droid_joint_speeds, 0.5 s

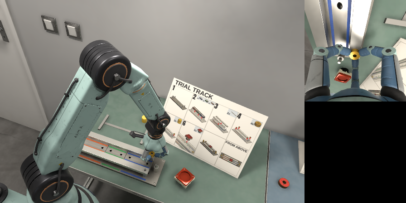R joints 34 27 124 7 26 -18, 324 -221 55, -1 1 -100, 92 -38 -1, 21, tips 0 -20 131, 16 9 130, -15 9 132. Torso joints 312. Base. Camera -270 -376 1011, 67 20 -71, 34 -94 6

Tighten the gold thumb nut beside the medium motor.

[0.01, 0.00, 0.00, 0.01, 0.00, 0.36, 0.97, 0.000, 0.004, 0.000, -0.005, -0.002, 0.000, 0.004, -0.002, 0.002, 0.000, 0.000, 0.000, 0.000]
